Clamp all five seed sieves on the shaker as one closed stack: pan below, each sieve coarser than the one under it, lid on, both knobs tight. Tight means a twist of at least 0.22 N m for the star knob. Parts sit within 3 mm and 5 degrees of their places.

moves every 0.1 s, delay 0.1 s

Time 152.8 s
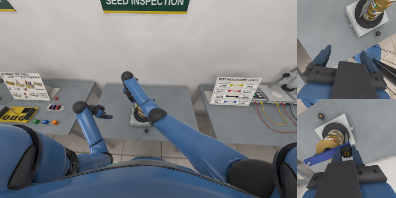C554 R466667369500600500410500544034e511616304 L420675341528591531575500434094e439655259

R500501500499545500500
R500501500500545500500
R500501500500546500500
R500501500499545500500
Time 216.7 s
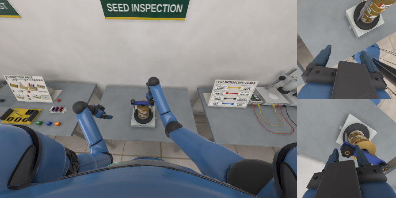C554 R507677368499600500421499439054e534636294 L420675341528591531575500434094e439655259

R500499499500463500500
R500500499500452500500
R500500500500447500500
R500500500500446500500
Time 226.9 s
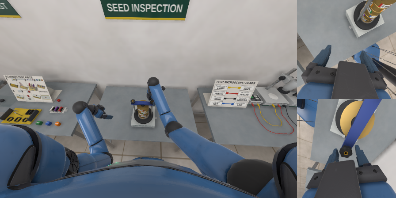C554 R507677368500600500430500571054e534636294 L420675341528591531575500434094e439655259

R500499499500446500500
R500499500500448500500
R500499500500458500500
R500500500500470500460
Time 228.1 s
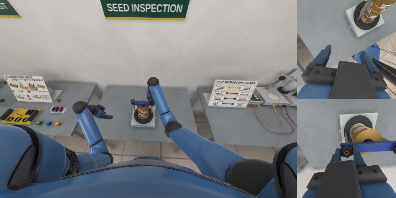C554 R507677368500600500400500494039e534636295 L420675341528591531575500434094e439655259

R500499500500534500500
R500499500500545500500
R500499500500549500500
R499500500500550500500
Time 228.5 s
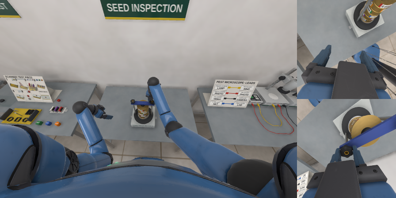C554 R507677368500600500418500557039e534636295 L420675341528591531575500434094e439655259

R499500500500550500500
R499500500500550500500
R499499500500550500500
R498499501500550500500
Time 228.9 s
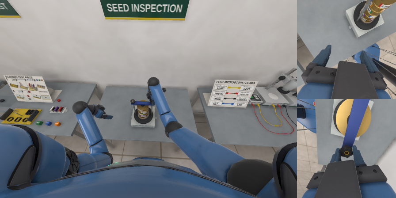C554 R507677367500600500471500596039e534636295 L420675341528591531575500434094e439655259

R498499501500550500500
R498499501500550500500
R498500502500550500500
R498500502500550500500
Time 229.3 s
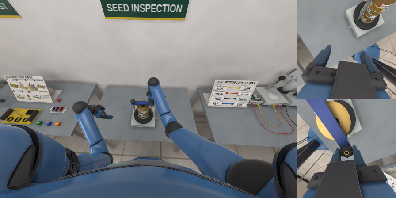C554 R507677367500600500554500584039e534636295 L420675341528591531575500434094e439655260

R498500503500550500500
R498500503500550500500
R499500503500550500500
R499500503501549500500
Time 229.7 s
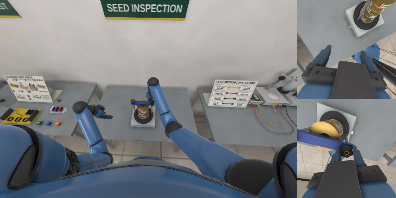C554 R507677367500600499595500532039e534636295 L420675341528591531575500434094e439655260

R499500503501550500500
R499500503501550500500
R500500503501550500500
R500500503501550500500
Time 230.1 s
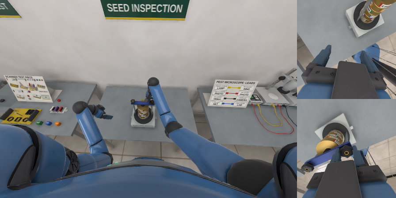C554 R507677367500600499591500458039e534636295 L420675341528591531575500434094e439655260

R501500503500550499500
R501500503500550499500
R501500503500550499500
R501499502500550500500
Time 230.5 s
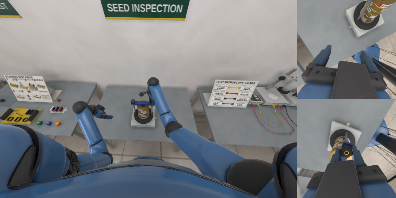C554 R507677367500600499536500407039e534636295 L420675341528591531575500434094e440655260

R501499502500550500500
R501499502500550499500
R501500501500550499500
R501500501500549499500
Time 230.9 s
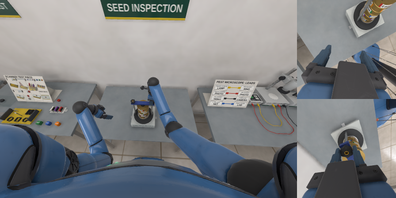C554 R507677367500600500452500412039e534636294 L420675341528591531575500434094e439655259

R501500501500540500500
R501500500500528500500
R501500500500515500500
hold
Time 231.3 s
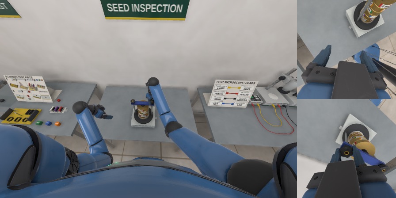C554 R507677368500600500420500440039e534636294 L420675341528591531575500434094e440655259

hold
R501500500500500500515
hold
hold
hold
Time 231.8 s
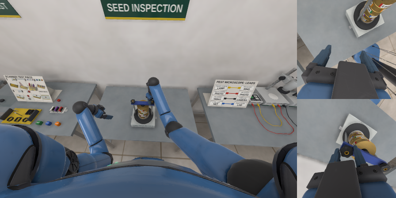C554 R507677368500600500419500442051e534636294 L420675341528591531575499434094e440655259

R500500500500498500500
R499499500500488500500
R499499500500476500500
R500499499500463500500
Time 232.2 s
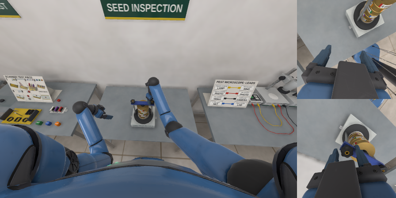C554 R507677368500600500427500432054e534636294 L420675341528591531575500434094e439655259

R501500499500452500500
R501500500500448500500
R500500500500447500500
R500499500500446500500
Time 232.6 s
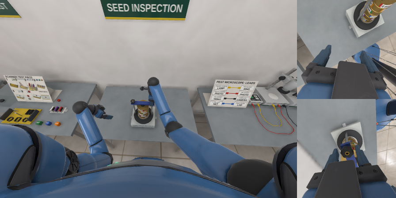C554 R507677368500600500501500400054e534636294 L420675341528591531575500434094e439655259

R500499499500446500500
R500499500500447500500
R500499500500447500500
R500499500500447501500
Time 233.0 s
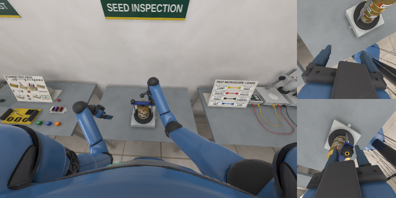C554 R507677368500600500574500433054e534636294 L420675341528591531575500434094e439655259

R500500500500446500500
R501500500500446500500
R500500500500447500500
R500500500500447500500
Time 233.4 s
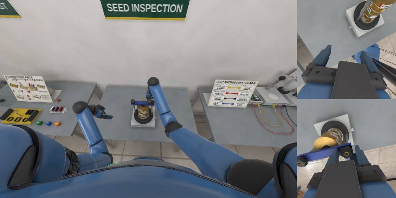C554 R507677368500600500600500508054e534636294 L420675341528591531575500434094e439655259

R500500500500446500500
R500499500500446500500
R500499500500447500500
R500500500500447500500
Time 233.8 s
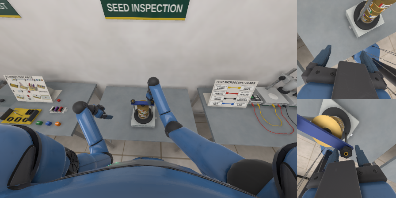C554 R507677368500600500569500572054e534636295 L420675341528591531575500434094e439655259

R500500499500446500500
R500499499500446500500
R500500500500447500500
R500500500500447500500
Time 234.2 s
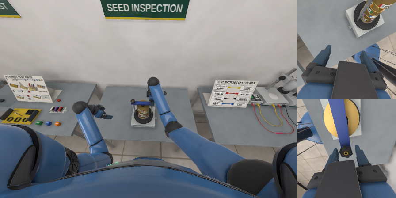C554 R507677367500600500494500600054e534636294 L420675341528591531575500434094e439655259

R500499500500447500500
R500499500500447501500
R500500499500446501500
R500500499501446500500
